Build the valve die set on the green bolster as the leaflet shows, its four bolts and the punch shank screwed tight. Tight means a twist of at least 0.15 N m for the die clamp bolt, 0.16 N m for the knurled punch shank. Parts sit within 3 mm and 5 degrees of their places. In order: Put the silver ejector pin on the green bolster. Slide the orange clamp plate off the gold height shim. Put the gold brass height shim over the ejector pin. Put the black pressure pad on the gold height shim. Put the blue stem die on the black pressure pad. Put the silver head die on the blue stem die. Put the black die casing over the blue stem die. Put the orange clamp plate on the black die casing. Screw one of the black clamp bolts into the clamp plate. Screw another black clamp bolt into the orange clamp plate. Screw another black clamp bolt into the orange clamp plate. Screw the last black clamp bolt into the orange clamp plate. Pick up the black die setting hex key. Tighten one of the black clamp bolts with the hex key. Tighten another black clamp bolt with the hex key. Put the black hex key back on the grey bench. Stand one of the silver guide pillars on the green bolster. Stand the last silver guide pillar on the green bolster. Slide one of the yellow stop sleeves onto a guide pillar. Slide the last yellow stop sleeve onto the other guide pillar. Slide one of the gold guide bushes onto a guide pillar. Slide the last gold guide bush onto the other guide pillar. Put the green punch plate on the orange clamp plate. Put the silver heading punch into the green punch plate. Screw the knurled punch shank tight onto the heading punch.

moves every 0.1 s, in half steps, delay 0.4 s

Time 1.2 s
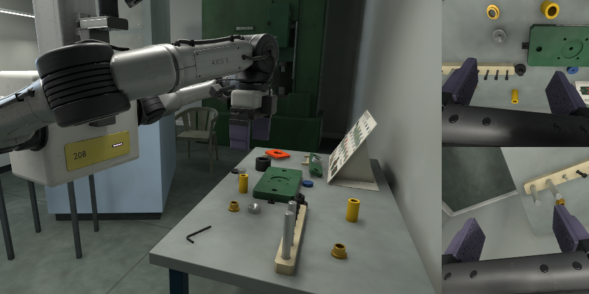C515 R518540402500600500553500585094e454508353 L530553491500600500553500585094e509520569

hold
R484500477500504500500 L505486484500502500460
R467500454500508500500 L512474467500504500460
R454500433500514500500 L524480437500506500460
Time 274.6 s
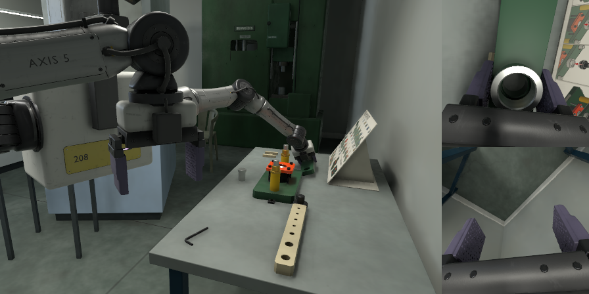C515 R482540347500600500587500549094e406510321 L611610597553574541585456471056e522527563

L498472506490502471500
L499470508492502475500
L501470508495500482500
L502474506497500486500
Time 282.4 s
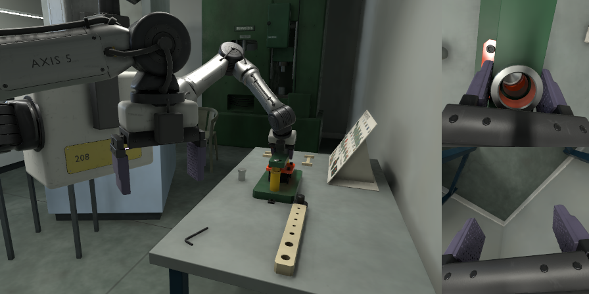C515 R482540348500600500587500549094e406510321 L566585535517587545594500465057e512494559

L494514504
L494506504
L494498504
L494492504
L496490502
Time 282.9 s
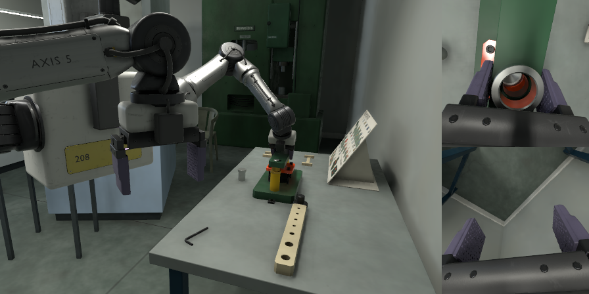C515 R482540348500600500587500549094e406510321 L566585535518587546594499465057e512494559

L498490502
L498492502
hold
L502486500
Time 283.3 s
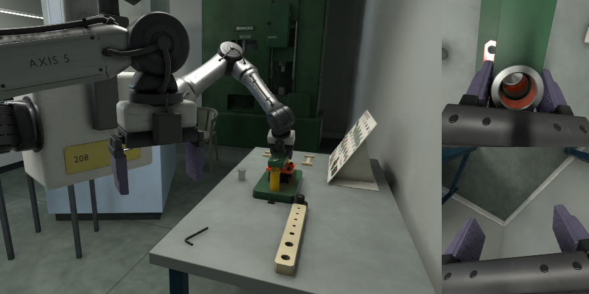C515 R482540347500600500587500549094e406510321 L565585535518587545594499465056e511493559

L502488500
hold
hold
hold
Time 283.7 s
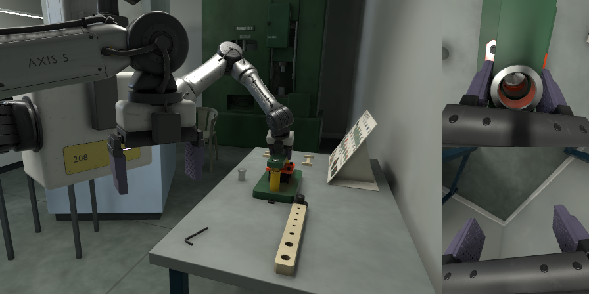C515 R482540347500600500587500549094e406510321 L564586535518588545594499465056e511493559

L504490500
L504496500
L504500498
L504498498
L504496500
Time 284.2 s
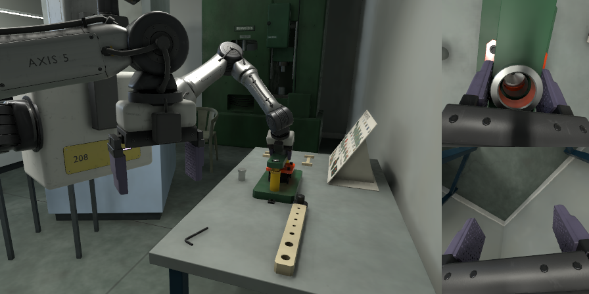C515 R482540347500600500587500549094e406510321 L565586535518588545594499465056e511494559

L504494500
L504494500
L504492498500500502500
L504490498500500502500
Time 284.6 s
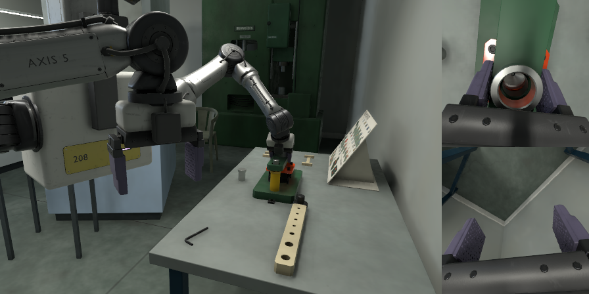C515 R482540347500600500587500549094e406510321 L565589535518588545594499465056e513495559

hold
hold
hold
L502486498500500500500
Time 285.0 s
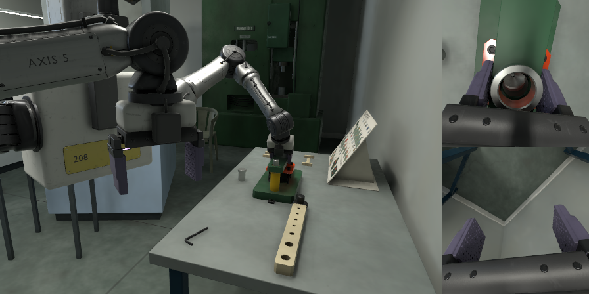C515 R482540348500600500587500549094e406510321 L565589535517587546594500465056e514496559

hold
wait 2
L504498502500500500512
hold
L504498502
